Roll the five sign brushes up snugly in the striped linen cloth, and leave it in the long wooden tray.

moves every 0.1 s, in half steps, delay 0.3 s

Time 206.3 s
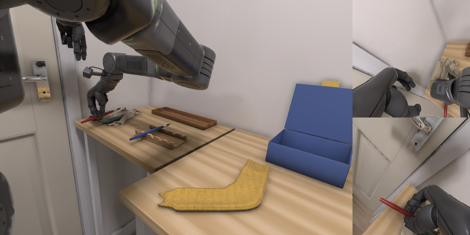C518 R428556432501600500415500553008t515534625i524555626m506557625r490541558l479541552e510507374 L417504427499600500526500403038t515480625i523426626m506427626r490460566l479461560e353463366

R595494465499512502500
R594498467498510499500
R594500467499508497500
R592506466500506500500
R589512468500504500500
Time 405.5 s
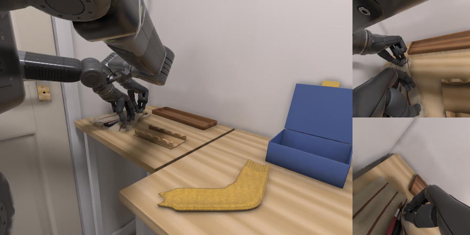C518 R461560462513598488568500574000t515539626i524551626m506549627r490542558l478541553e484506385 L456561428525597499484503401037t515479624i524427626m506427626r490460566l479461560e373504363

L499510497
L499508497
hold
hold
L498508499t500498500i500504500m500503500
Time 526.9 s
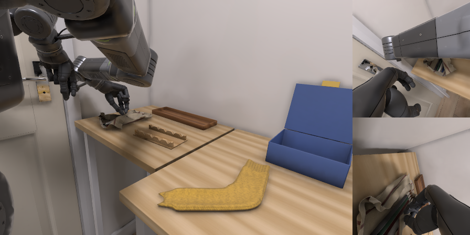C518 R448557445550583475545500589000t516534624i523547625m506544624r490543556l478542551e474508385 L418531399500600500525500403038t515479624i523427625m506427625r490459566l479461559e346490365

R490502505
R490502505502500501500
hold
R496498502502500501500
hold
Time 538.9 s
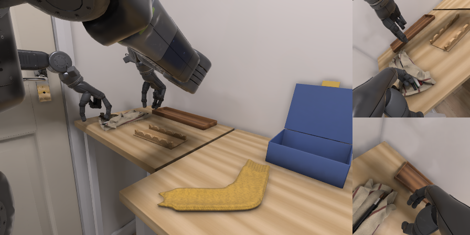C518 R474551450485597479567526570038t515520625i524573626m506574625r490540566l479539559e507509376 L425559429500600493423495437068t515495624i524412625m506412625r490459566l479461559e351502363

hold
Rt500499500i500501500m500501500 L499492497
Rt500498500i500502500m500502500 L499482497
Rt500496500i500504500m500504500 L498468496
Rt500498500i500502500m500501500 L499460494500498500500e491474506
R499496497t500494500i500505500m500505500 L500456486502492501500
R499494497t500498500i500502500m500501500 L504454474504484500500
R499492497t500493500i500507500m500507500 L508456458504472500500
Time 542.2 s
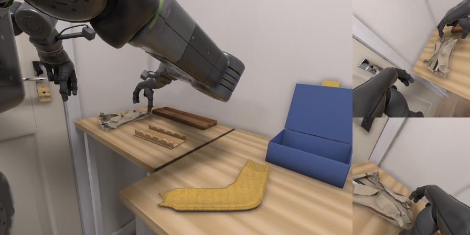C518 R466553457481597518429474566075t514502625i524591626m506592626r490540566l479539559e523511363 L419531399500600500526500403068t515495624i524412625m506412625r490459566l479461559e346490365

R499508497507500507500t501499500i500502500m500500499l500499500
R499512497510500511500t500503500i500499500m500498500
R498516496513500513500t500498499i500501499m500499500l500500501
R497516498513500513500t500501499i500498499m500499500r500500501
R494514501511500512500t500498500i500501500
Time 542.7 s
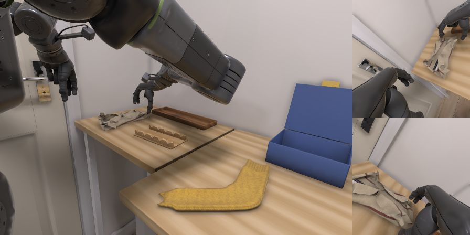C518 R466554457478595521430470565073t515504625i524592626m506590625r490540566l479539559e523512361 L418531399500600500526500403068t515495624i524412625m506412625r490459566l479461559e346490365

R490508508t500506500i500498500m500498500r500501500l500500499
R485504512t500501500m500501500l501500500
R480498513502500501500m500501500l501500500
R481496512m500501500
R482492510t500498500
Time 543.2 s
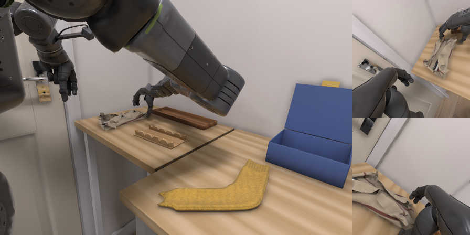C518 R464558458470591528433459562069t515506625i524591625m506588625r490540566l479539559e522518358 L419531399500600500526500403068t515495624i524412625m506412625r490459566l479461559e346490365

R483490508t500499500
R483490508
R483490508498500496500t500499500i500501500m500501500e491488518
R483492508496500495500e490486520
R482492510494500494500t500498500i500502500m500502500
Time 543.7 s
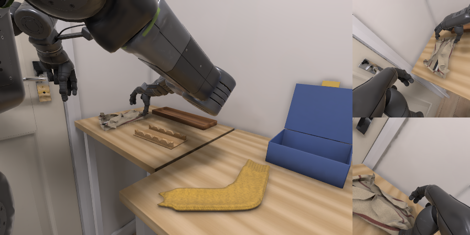C518 R460557461469591529434458562070t515504624i524590625m506589625r490541566l479539560e518519361 L418531399500600500526500403068t515495624i524412625m506412625r490459566l479461559e346490365

R480496509494500494500i500501500
R481494507494500494500t500498500i500501500
R485494505497500493500
R491496504498500496500
hold
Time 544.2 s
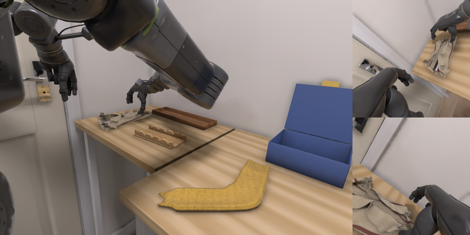C518 R456556464473593525432463563074t515503624i524591625m506591625r490541566l479539560e515516366 L418531399500600500526500403068t515495624i524412625m506412625r490459566l479461559e346490365

hold
R499496497
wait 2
R494498498499500497500
R489498498498500496500
R484498499498500496500
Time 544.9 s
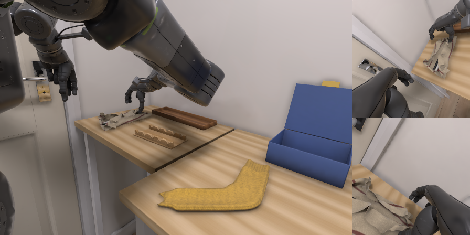C518 R455556465475594523431466564075t515502624i524591625m506591625r490541566l479539560e513515368 L419531399500600500526500403068t515495624i524412625m506412625r490459566l479461559e346490365

R481498500496500495500
R480500502496500495500
R478500501494500494500
R480502502494500494500
R479500503493500493500
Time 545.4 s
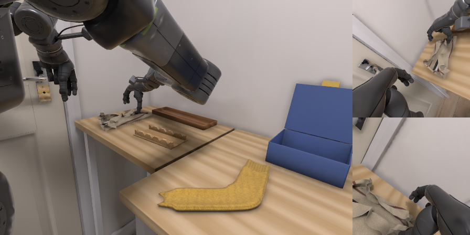C518 R452556465478595521430470565075t515502624i524591625m506591625r490541566l479539560e512514370 L418531399500600500526500403068t515495624i524412625m506412625r490459566l479461559e346490365

R481504504493502493500
R478500505495500492500
R481504504497500493500
R481502504498500496500
R486504503
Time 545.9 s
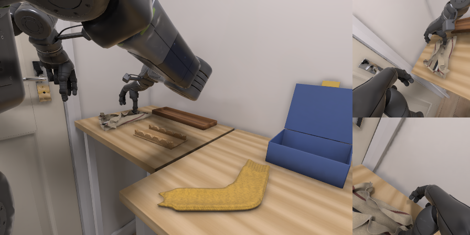C518 R448558466483597515429477567075t515502624i524591625m506591625r490541566l479539560e507513373 L418531399500600500526500403068t515495624i524412625m506412625r490459566l479461559e346490365

R489502503
hold
hold
hold
hold
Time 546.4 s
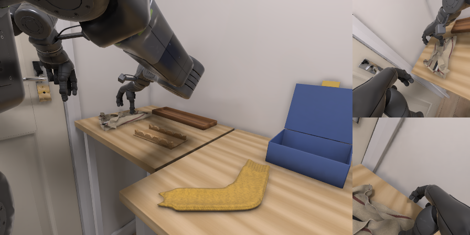C518 R444559467485598514428480567075t515502624i524591625m506591625r490541566l479539560e503513376 L418531399500600500526500403068t515495624i524412625m506412625r490459566l479461559e346490365

R499492494502500501500
R501486491
R502480485504500505500
R504478479506500506500
R501482468508500510500
R501484458510500511500
R499490450511498512500
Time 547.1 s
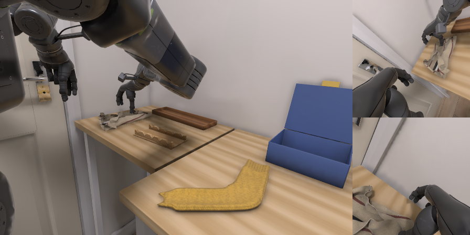C518 R445557466484598515429478567075t515502624i524591625m506591625r490541566l479539560e505513375 L418531399500600500526500403068t515495624i524412625m506412625r490459566l479461559e346490365

R497492448511498512500e549506460
R494496454508500510500
R491500461505500508500
R486502470
R482504477
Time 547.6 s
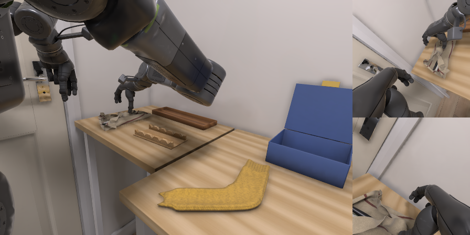C518 R445554457475594523431466564075t515502624i524591625m506591625r490541566l479539560e516515366 L419531399500600500526500403068t515495624i524412625m506412625r490459566l479461559e346490365

R481502481
R481502486
R481500488499500497500
R479498492498500496500
R478498493498500496500
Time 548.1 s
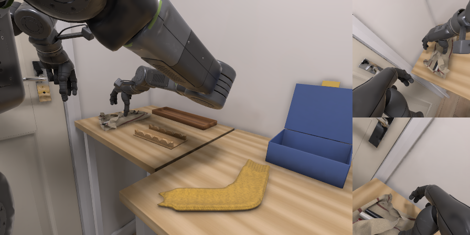C518 R442555451472593525432463563075t515502624i524591625m506591625r490541566l479539560e519516363 L418531399500600500526500403068t515495624i524412625m506412625r490459566l479461559e346490365

R478500493496500495500
R478500493496500495500
R479498496494500494500
R477500499494500494500
R478500501493500493500
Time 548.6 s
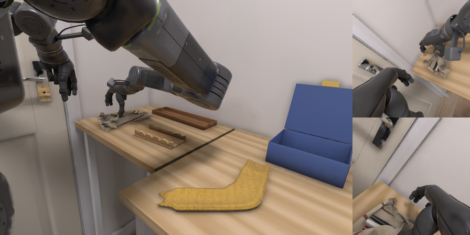C518 R437556449475594523431466564075t515502624i524591625m506591625r490541566l479539560e517517364 L418531399500600500526500403068t515495624i524412625m506412625r490459566l479461559e346490365

R478502501494500491500
R478502501494500491500
R477502502495500492500
R479502503496500495500
R483502504496500495500
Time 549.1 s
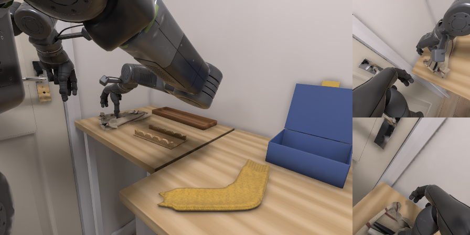C518 R432557449480596518430473566075t515502624i524591625m506591625r490541566l479539560e512517368 L418531399500600500526500403068t515495624i524412625m506412625r490459566l479461559e346490365

R487502501
hold
hold
R499496497500500500500
hold
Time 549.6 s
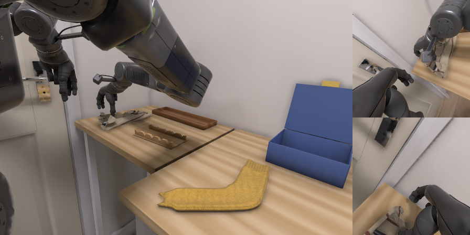C518 R428558450484598514428479566075t515502624i524591625m506591625r490541566l479539560e507517371 L418531399500600500526500403068t515495624i524412625m506412625r490459566l479461559e346490365

R498498499
R498498499
hold
hold
hold
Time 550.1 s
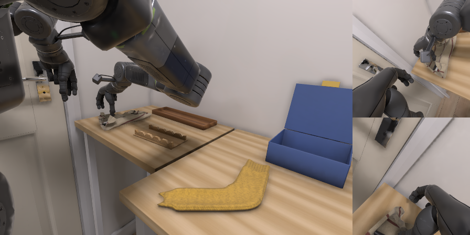C518 R428558450484598514428479567075t515502624i524591625m506591625r490541566l479539560e507517371 L419531399500600500526500403068t515495624i524412625m506412625r490459566l479461559e346490365

hold
R504492498500498500500t500501500
R509488496502496501500t500502500i500498500m500498500
R519480493504492505500t500505500
R527478487506490506500t500502500i500498500m500498500
R537480476508484510500t500503500i500498500m500498500
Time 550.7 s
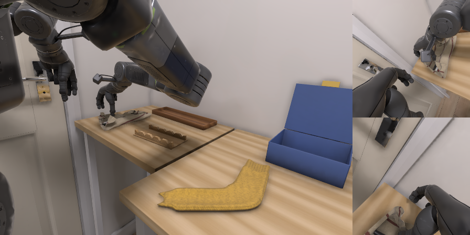C518 R429558450484598514428479566075t515502624i524591625m506591625r490541566l479539560e507517371 L418531399500600500526500403068t515495624i524412625m506412625r490459566l479461559e346490365

R545486462509482513500t500507500i500495500m500496500r500500498l500500498
R550490454509478515500t500502500i500499500m500499500r500499500l499500500
R553492450509478515500t500506500i500497500m500497500r500500499l500500499
R544496452509478513500t500498500i500501500m500499500r500500501l500500501
R532502456507480511500m500499500
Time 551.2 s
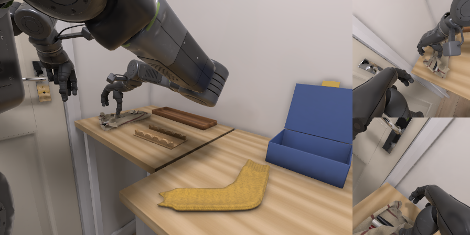C518 R437554445475595517423470556064t515509624i524587625m506587625r490541565l479539559e516515366 L419531399500600500526500403068t515495624i524412625m506412625r490459566l479461559e346490365

R513510461505482508500i500501500m500501500
R497518467503484507500t500498500
R485518474501488503500
R481516481501490503500
R477510488
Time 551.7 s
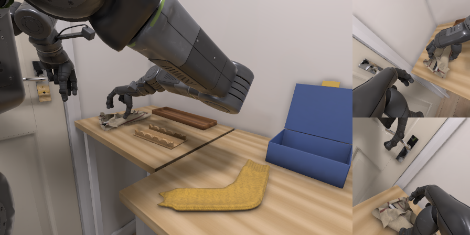C518 R445555435463591518418459540064t515508624i524587625m506586625r490540566l479539559e526516355 L419531399500600500526500403068t515495624i524412625m506412625r490459566l479461559e346490365

R475504494
R475498498
R476496501
R477494502
R479492503
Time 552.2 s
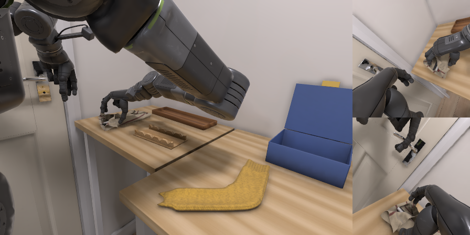C518 R440558432461590517417457535065t515507624i524587625m506587625r490540566l479539559e524519355 L418531399500600500526500403068t515495624i524412625m506412625r490459566l479461559e346490365

R479490503
R479492503499500497500
R479492503499500494500e490490520
R478494505498500492500e489488521
R478496505498500492500e487490520
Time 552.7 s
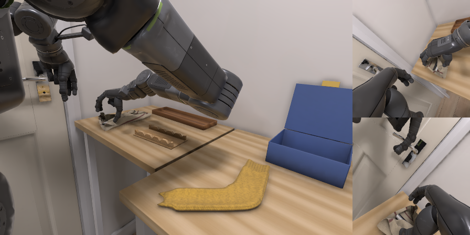C518 R435557433461590516417457535065t515507624i524587625m506587625r490540566l479539559e521520357 L419531399500600500526500403068t515495624i524412625m506412625r490459566l479461559e346490365

R478498505495500492500
R479498503495500492500
R479498503496500491500
R479498503498500492500
R476500504498500492500
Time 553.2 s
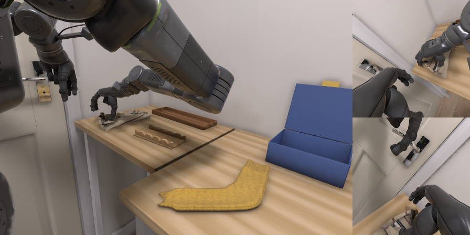C518 R430556434466593514414464536065t515507624i524587625m506587625r490540566l479539559e518518362 L418531399500600500526500403068t515495624i524412625m506412625r490459566l479461559e346490365

R479502503497500493500
R478500505497500493500
R479502503497500493500
R478502505498500492500
R478502505
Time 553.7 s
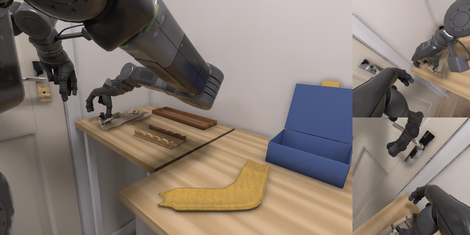C518 R425557436472595511412470537065t515507624i524587625m506587625r490540566l479539559e514517366 L418531399500600500526500403068t515495624i524412625m506412625r490459566l479461559e346490365

R481502504498500496500
R485502502499500497500
R487502501
hold
hold
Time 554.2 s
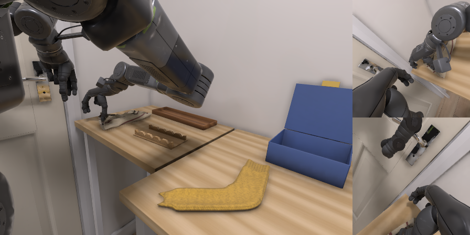C518 R421558437477597509411475538065t515507624i524587625m506587625r490540566l479539559e509517370 L418531399500600500526500403068t515495624i524412625m506412625r490459566l479461559e346490365

hold
R500492496
R504484493
R508472491
R513466491498504499500t500501500i500499500
R521464497496514500500t500505500i500497500m500497500r500500499l500500499
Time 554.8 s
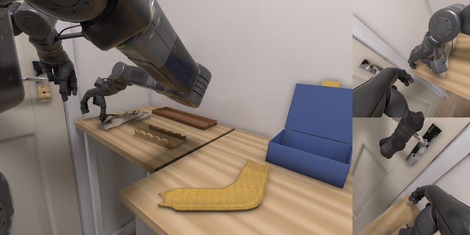C518 R420558437477597510411476538065t515507624i524587625m506587625r490540566l479539559e507517371 L419531399500600500526500403068t515495624i524412625m506412625r490459566l479461559e346490365

R531468508489528498500t500502500i500498500m500498500r500500501l501500500
R543474525482544498500t500503500i500498500r499500500l501500500
R550480536478558498500t501507500i500496500m500496500r500500498l500500499
R558486543476568497500t501500500i500499500m500499500r499500500l500500501
R558486546476572497500t500505500i500497500m500497500r500500499l500500499
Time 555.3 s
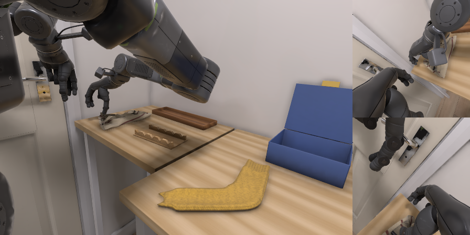C518 R425551438479598508416478549060t515510624i524585625m506585625r490540566l479539559e512514370 L419531399500600500526500403068t515495624i524412625m506412625r490459566l479461559e346490365

R557486548478572498500t500501500i500498500m500498500r500500501l500500501e498482511
R553488550479572499500t500503500i500498500
R546492550484572499500t500507499i500496500m500496499r500500499l500500499
R538496552488574500500t500503500i500495500m500495500r500500501l501500500
R532500554496576500500m500495500
